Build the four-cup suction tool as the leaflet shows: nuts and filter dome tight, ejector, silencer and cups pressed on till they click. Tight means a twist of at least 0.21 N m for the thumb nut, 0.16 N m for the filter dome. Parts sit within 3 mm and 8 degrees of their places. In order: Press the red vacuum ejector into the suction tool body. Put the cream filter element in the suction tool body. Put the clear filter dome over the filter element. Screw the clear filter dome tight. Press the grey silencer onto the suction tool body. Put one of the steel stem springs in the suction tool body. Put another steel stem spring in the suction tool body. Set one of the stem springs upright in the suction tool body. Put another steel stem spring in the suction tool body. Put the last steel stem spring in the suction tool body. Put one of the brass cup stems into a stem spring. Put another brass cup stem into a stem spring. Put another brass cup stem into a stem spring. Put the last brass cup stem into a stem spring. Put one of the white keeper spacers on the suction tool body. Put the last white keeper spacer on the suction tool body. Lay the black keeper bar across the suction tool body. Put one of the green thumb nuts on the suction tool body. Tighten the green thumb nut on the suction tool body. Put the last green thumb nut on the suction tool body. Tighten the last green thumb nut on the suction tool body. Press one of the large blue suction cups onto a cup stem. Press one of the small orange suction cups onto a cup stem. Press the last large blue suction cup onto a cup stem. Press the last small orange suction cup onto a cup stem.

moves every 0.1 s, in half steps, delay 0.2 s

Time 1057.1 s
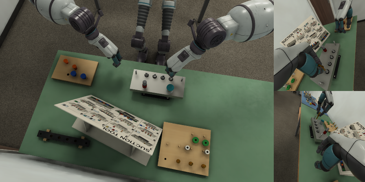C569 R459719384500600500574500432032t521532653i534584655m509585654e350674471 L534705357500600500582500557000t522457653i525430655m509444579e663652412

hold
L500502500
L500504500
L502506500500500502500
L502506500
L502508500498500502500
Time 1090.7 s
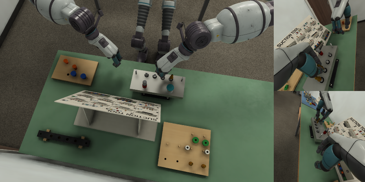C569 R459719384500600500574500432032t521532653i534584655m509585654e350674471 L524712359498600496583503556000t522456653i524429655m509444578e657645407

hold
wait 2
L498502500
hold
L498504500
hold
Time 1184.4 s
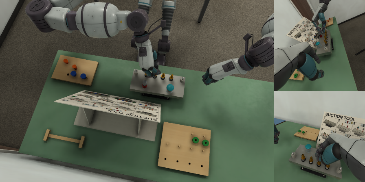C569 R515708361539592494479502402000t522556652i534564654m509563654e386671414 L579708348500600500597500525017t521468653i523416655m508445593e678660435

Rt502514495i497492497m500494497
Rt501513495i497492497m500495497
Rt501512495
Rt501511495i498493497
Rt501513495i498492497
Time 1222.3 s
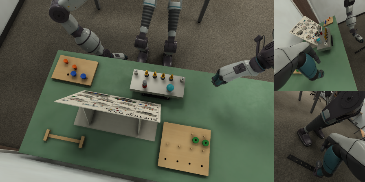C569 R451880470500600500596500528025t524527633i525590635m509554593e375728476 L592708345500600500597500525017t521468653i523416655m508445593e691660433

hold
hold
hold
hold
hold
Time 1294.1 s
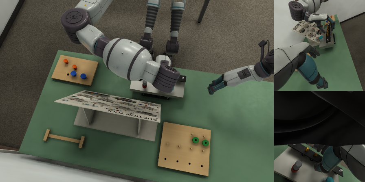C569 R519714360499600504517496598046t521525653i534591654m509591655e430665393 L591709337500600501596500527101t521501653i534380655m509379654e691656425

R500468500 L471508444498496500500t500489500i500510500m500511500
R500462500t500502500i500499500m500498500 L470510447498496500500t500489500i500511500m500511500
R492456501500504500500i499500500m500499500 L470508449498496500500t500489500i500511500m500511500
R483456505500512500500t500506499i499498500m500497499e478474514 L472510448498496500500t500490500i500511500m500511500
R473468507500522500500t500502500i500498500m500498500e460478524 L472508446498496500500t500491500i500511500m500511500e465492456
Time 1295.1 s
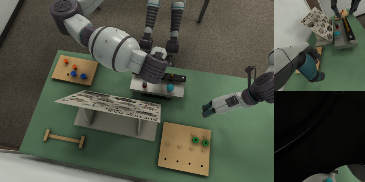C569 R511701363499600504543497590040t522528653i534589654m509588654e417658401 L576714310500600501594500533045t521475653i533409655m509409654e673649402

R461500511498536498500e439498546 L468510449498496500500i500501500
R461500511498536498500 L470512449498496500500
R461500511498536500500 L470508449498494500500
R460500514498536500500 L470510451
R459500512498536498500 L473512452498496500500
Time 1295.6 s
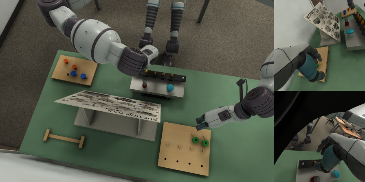C569 R501702366500600501569499573040t522528653i534589654m509588655e402658412 L569716297500600501593500537042t521474653i533411655m509411654e662648392

R459500512498536498500e446498557 L478516457
R461502511500536500500e450496556 L484522466
R463502509500534500500e453496556 L487522474
R463504509500534498500e455504555 L490524481
R461502509500536498500e456500559 L491524483
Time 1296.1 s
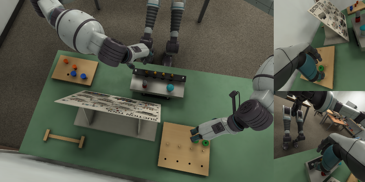C569 R491702368499600500588500548040t522528653i534589654m509588655e390658426 L563720288500600500592500538042t521474653i533411655m509411654e654650385

R461504511500536500500 L493528485
R463500511500536500500 L490522481
R463506511500536500500 L493528485
R461504509500536500500 L493524485
R459504510500536500500e467498561 L498514490500498500500
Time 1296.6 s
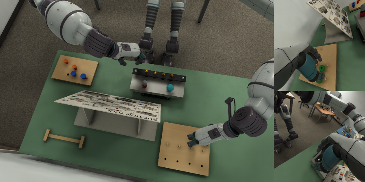C569 R482703371500600500598500518040t522528653i534589654m509588655e380658441 L561727284500600500592500538042t521474653i533411655m509411654e650653381

R459504510500536498500e469498563
R461506509500536498500e471500562 L500500500
R461504509500534500500
R461504507500534500500
R462504505498534500500
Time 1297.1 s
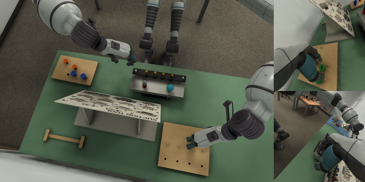C569 R472704373500600501599500487040t522528653i534589654m509588655e372658456 L561728282500600500592500539042t521474653i533411655m509411654e649654380

R471504506498530500500
R479502506500522500500
R488500502500512500500
hold
hold
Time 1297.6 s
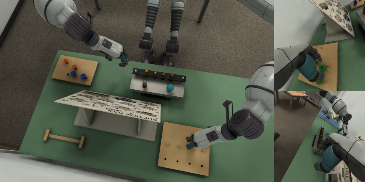C569 R465705374500600500594500465040t522528653i534589654m509588655e368660466 L561728282500600500592500539042t521474653i533411655m509411654e649654380

R500500500500500500500
hold
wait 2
L502498500
hold
hold
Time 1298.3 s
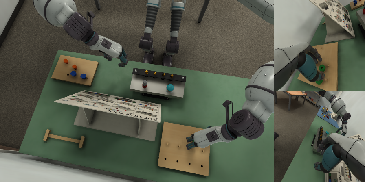C569 R465705374500600500594500465040t522528653i534589654m509588655e368660466 L561728282500600500592500539042t521474653i533411655m509411654e649654380

hold
L500504500
L498508500
L498512502
L498514502
L500514502
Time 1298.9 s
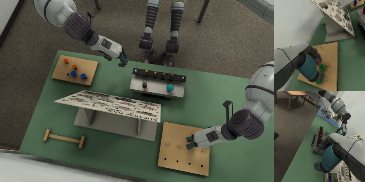C569 R465705374500600500594500465040t522528653i534589654m509588655e368660466 L561729282500600500592500539042t521474653i533411655m509411654e649655380

L500512500
L500512500
L500512500
L500512500
L500508500
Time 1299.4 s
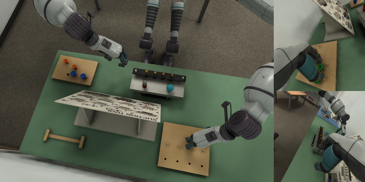C569 R465705374500600500594500465040t522528653i534589654m509588655e368660466 L561733282500600500592500539042t521474653i533411655m509411654e649656380

L500506500
L500504502
L500504502
hold
hold
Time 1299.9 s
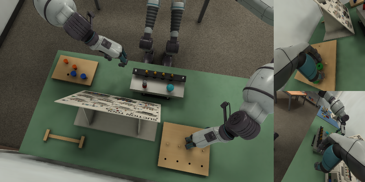C569 R465705374500600500594500465040t522528653i534589654m509588655e368660466 L561734283500600500592500539041t521473653i533411655m509411654e649657380

Lt500497500i500505500m500503500
Lt500495500i500506500m500505500
Li500506500
Lt500495500i500506500m500505500
R500502500 Lt500495500i500506500m500505500
Lt500495500i500506500m500505500
Lt500495500i500507500m500505500
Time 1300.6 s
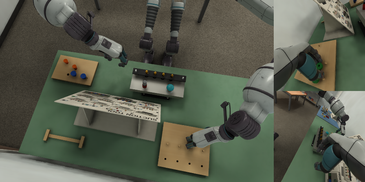C569 R465704374500600500594500465040t522528653i534589654m509588655e368660466 L561734283500600500592500539030t521468653i534419655m509417654e649657380

Lt500495500i500506500m500505500
Lt500499500i500502500m500502500
L500502498t501493498i499503498m500502499
L500496498t501488497i499505498m500504498
L500488498t501483495i499507497m499506497
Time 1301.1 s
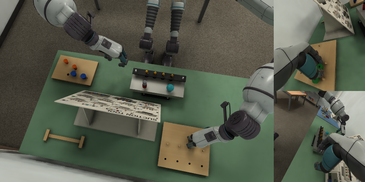C569 R465705374500600500594500465040t522528653i534589654m509588655e368660466 L561734283500600500592500539022t521466654i534425656m509422655e649657380

L500480500t501485496
L500476502t501485496i499508497m499507497
L498466502i499508498
L497450505
L496430509
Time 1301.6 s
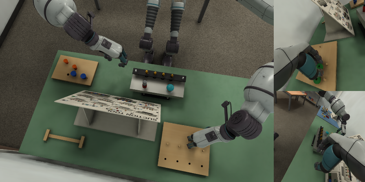C569 R465705374500600500594500465040t522528653i534589654m509588655e368660466 L561730283500600500592500539019t521463653i534425654m508422654e649654380

L497422517500498500500
L496434521500488500500
L497458525500476500500
L495478527502468500500
R500500500 L493482530500464500500
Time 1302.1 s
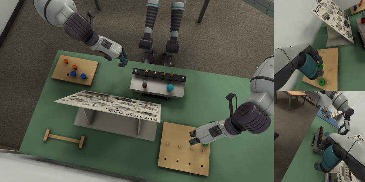C569 R465705374500600500594500465040t522528653i534589654m509588655e368660466 L560714286500600500590500544019t521463653i534425655m508422654e652645385

L494486532500464500500
L494486534500464500500
L494488536500464500500
L493486536500464500500
L492486534500464500500e494444523
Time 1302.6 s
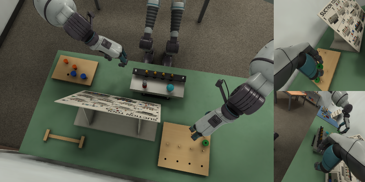C569 R465705374500600500594500465040t522528653i534589654m509588655e368660466 L558711294500600500572500569019t521463653i534426655m508422654e655631392

L492486532500464500500
L492486532502464498500
L492486534502464498500
L492488534500464498500t503486496
L493488536500464500500e490472512
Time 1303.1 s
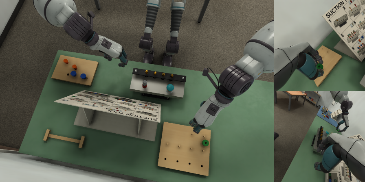C569 R465705374500600500594500465040t522528653i534589654m509588655e368660466 L557707302500600500547500588019t521463653i534426655m508422654e652617397

L494488534500464500500e499492506
L494488534500464500500e497494505
Re500494502 L494490534500464498500e494494499
L493490536502464498500e493498495
L493492538502464498500e487494494
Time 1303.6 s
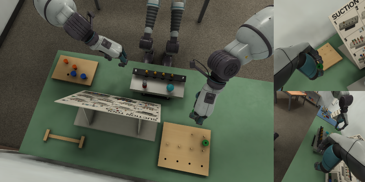C569 R465705374500600500594500465040t522528653i534589654m509588655e368660466 L555704311499600500517501598019t521463653i534425655m508422654e651613400

L493496538502464500500e479486496
L493496538500464500500e480490492
L493496538502464498500e483500487
L493498540502464498500i498509497e481500485
L495502538502464498500e478504482
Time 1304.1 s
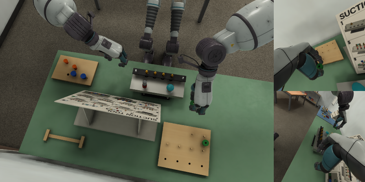C569 R465705374500600500594500465040t522528653i534589654m509588655e368659466 L554702320499600499486500599019t522463653i534425655m508422654e648612398

L493500538502464500500e482510479
L495504540502464500500e483520475
L495502540502464498500e481520475
L495502540502464498500e474508479
L493500540502464498500e466494484
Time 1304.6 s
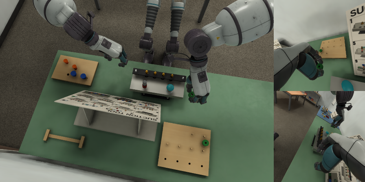C569 R465705374500600500594500465040t522528653i534589654m509588655e368659466 L553702330499600499456500590019t521464653i534426655m508422654e645615393

L493500540502464500500
L494500542504464499500
L493500540504464499500
L493500540504464497500
L493500540502464498500
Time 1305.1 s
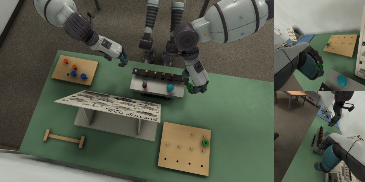C569 R465705374500600500594500465040t522528653i534589654m509588655e368659466 L551702340499600499430500571019t521464653i534426655m508422654e637612391

L493500540502464500500
L493500540502464500500e471494487
L493500538504466499500e478508482
L494502532504470499500e485522476
L490514524504480499500e489534476
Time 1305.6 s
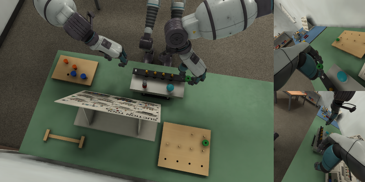C569 R465705374500600500594500465040t522528653i534589654m509588655e368659466 L550702350500600499411500546019t521464653i534426655m508422654e629610388

L488520514502488500500e491538475
L490524510e494536477
L491520504e497526482
L496518503e496518489
L498516500502500500500
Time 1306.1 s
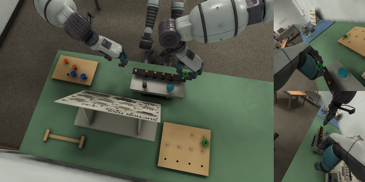C569 R465705374500600500594500465040t522528653i534589654m509588655e368659466 L548705354500600500406500534019t521464653i534426655m508422654e628618383

L500506500
L500502500
hold
Lt501486497m501506498
hold
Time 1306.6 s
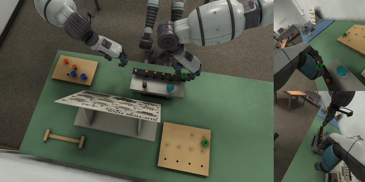C569 R465705374500600500594500465040t522528653i534589654m509588655e368659466 L547708354500600500406500535019t521464653i534426655m508422654e627619382

L500502500498500500500
L502504502496500501500
L502504502
L502504502
L502506500
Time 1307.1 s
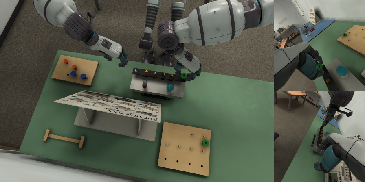C569 R465705374500600500594500465040t522528653i534589654m509588655e368659466 L548708355500600499406500534019t521464653i534426655m510422654e627619382

L500508500
L500508498
hold
L500504500
hold
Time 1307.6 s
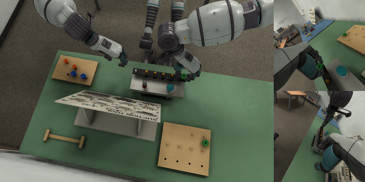C569 R465705374500600500594500465040t522528653i534589654m509588655e368659466 L548710354500600499406500534019t521464653i534426655m510422654e627620382

L500504500
L500502500
hold
Lt503485496
hold
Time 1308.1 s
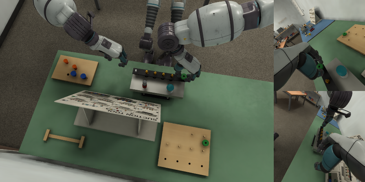C569 R465705374500600500594500465040t522528653i534589654m509588655e368659466 L548711354500600499406500535019t521464653i534426655m510422654e627620381

hold
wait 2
L500502500
hold
L500502500
L500502500
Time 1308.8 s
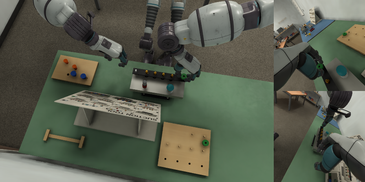C569 R465705374500600500594500465040t522528653i534589654m509588655e368659466 L548711354500600499406500534019t521464653i534426655m510422654e627620381

L500504500
hold
L500502500
hold
Le499506496
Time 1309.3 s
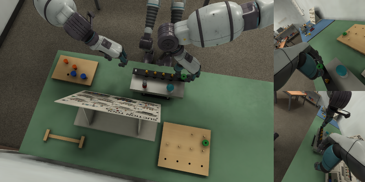C569 R465705374500600500594500465040t522528653i534589654m509588655e368659466 L548711354500600499406500535019t521464653i534426655m510422654e627620381

hold
hold
hold
hold
L500500500
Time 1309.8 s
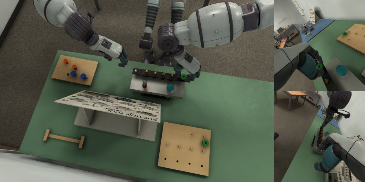C569 R465705374500600500594500465040t522528653i534589654m509588655e368659466 L548711354500600499406500534019t521464653i534426655m510422654e627621381

L500502502
hold
L500502500
L500502500
L500502500
L500502500
L500502500
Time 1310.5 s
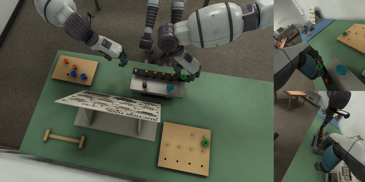C569 R465705374500600500594500465040t522528653i534589654m509588655e368659466 L548712355500600499406500535019t522464653i534426655m510422654e627621381

hold
L500504500
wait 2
L500504500502500500500
L500504500504502499500
L500504500504506499500
L500504500502512500500
L500504502500522500500e515506503
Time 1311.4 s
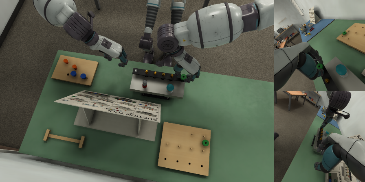C569 R465705374500600500594500465040t522528653i534589654m509588655e368659466 L548712355500600500407500536019t522464653i534426655m510422654e627621381

L500504502500532500500e522508506
L500504502500542500500e531506513
L500504502500550500500e538504517
L500504502500554500500e546506518
L500504502500554502500e550510519
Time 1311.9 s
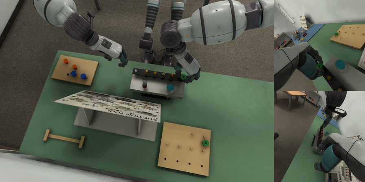C569 R465705374500600500594500465040t522528653i534589654m509588655e368660466 L548712355501600500421500561019t522464653i534425655m510422654e633622383

L502504502500552502500e553512523
L502504502500552502500e555516524
L500504500500552500500e558518526
L500504500500554500500
L500504502500554502500
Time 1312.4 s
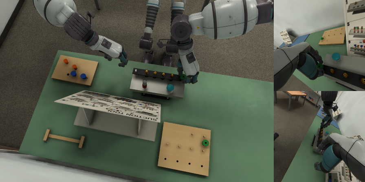C569 R465705374500600500594500465040t522528653i534589654m509588655e368659466 L548712355501600500456500590019t523464653i534425655m510422654e645624388

L500504502500552502500
L502504502500552502500
L502504500500554502500e564536535
L502504500500554502500e562538535
L502504500500552502500e555536534
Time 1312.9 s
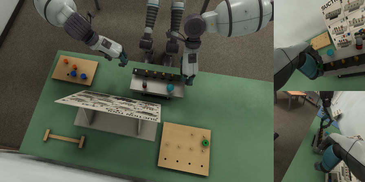C569 R465705374500600500594500465040t522528653i534589654m509588655e368659466 L548712355501600500500500600019t523464653i534425655m510422654e659630396

L502504500500552502500e551534533
L502504500500552502500e547534534
L502504500500554502500e543530533
L502504500502554502500e536528528
L502502500502552502500e531524523
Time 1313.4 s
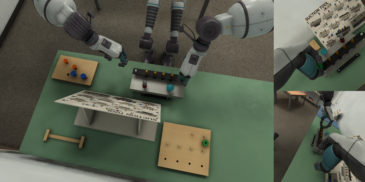C569 R465705374500600500594500465040t522528653i534589654m509588655e368660466 L548712355501600500543500590019t523463653i534425655m510422654e671637404

L502504500500552502500e526522520
L502502500500552502500e519520515
L502502500500554502500e514520510
L502502498500554502500e509520504
L502502500500552500500t500486496e504518497
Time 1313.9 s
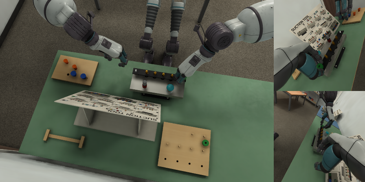C569 R465705374500600500594500465040t522528653i534589654m509588655e368659466 L548712355500600500578500562019t523464653i534425655m510422654e676642408

L502502500502552500500e498520490
L500502498502552500500
L500504498502552502500
L502502498502552502500
L502502498502554500500
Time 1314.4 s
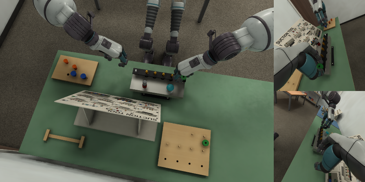C569 R465705374500600500594500465040t522528653i534589654m509588655e368659466 L548712355500600500598500522019t522464653i534426655m510422654e675646405

L500504498500554500500
L500502498500554500500
L502502498502552500500
L500502498502552500500e467514464
L500502498502552500500e464516462
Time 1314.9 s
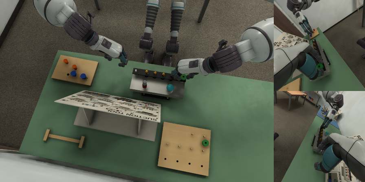C569 R465705374500600500594500465040t522528653i534589654m509588655e368659466 L548712355500600500597500476019t522464653i534426655m510422654e670649399

L500502498500554500500e462512462
L500502498500554498500e460506463
L500502498500552498500
L500502498502552498500
L500502498502552500500
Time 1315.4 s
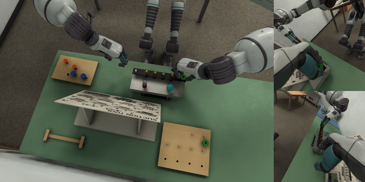C569 R465705374500600500594500465040t522528653i534589654m509588655e368659466 L548712355500600500577500436019t522464653i534426655m510423654e661652390

L500502498500554500500t499485496i498508497
L500502498500554498500
L498500498500554498500
L498502498500552498500
L498502498500552498500e456504472
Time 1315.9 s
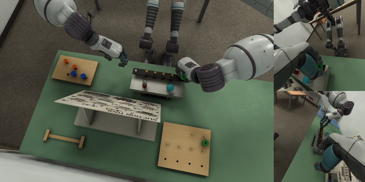C569 R465705374500600500594500465040t522528653i534589654m509588655e368659466 L548712355499600500541500409019t522464653i534426654m510422654e651652382

L498502500500552498500
L498502500502554498500
L498502500502554498500
L498502500500552498500
L498502500500548500500
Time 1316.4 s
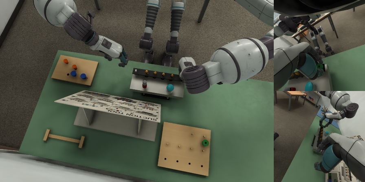C569 R465705374500600500594500465040t522528653i534589654m509588655e368659466 L548713355500600501498501400019t522464653i534426654m510422654e641652376

L498500500500540500500
L498500500500530498500
L498500500500520498500
L498500500500512498500
hold
